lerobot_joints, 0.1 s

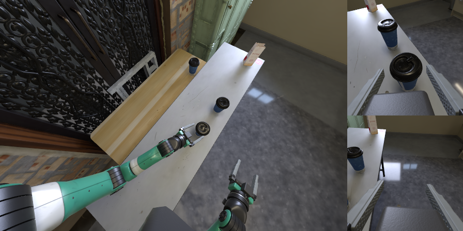R joints 8 -12 122 0 -49 0, 412 -258 1037, 87 -12 -47, -14 -99 0, 80. L joints -22 3 91 -2 -36 2, 455 20 954, 79 -30 -54, -35 -94 0, 80. Torso joints 409. Base. Camera 245 34 1619, 29 22 -93, 60 -80 0
{"right_j1.pos": 8.0, "right_j2.pos": -11.8, "right_j3.pos": 122.3, "right_j4.pos": 0.0, "right_j5.pos": -48.7, "right_j6.pos": -0.1, "right_grip.pos": 100, "left_j1.pos": -22.2, "left_j2.pos": 2.8, "left_j3.pos": 91.0, "left_j4.pos": -2.0, "left_j5.pos": -36.5, "left_j6.pos": 2.4, "left_grip.pos": 100, "t1.pos": 408.6, "forward.pos": 0.0, "left.pos": 0.0, "turn_left.pos": 0.0}

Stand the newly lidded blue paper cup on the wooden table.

{"right_j1.pos": 8.0, "right_j2.pos": -11.8, "right_j3.pos": 122.2, "right_j4.pos": -0.2, "right_j5.pos": -48.6, "right_j6.pos": 0.0, "right_grip.pos": 100, "left_j1.pos": -22.3, "left_j2.pos": -2.4, "left_j3.pos": 92.4, "left_j4.pos": -2.5, "left_j5.pos": -30.4, "left_j6.pos": 3.1, "left_grip.pos": 100, "t1.pos": 408.6, "forward.pos": 0.0, "left.pos": 0.0, "turn_left.pos": 0.0}
